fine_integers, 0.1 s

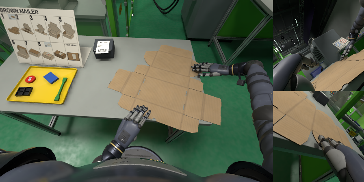R 608 -393 769, 10 18 -98, 46 86 21, 30, tips 56 103 75, 27 144 97, 2 153 102, -17 145 97, -40 123 85. L 282 -11 860, 66 -42 -62, -52 34 -78, 96, tips 15 12 123, 21 -102 125, 4 -107 125, -13 -107 122, -28 -104 102. Camera 117 5 1375, 53 3 -85, 6 -100 0
60754,-39306,76897,7451,29839,3146,2994,5562,10347,7455,2651,14403,9658,218,15280,10176,-1736,14530,9716,-3983,12256,8535,28247,-1099,86028,-11990,21937,-10590,9600,1532,1180,12301,2054,-10170,12546,375,-10666,12510,-1262,-10698,12167,-2807,-10413,10236

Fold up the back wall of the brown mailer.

60000,-40601,76471,7560,29978,2811,1490,5589,10414,7494,2645,14395,9670,317,14232,11272,-1757,14546,9699,-3987,12266,8523,28301,-1154,86016,-11992,21946,-10579,9600,1538,1192,12297,2081,-10578,12380,448,-10682,12499,-1272,-10714,12150,-2852,-10444,10194
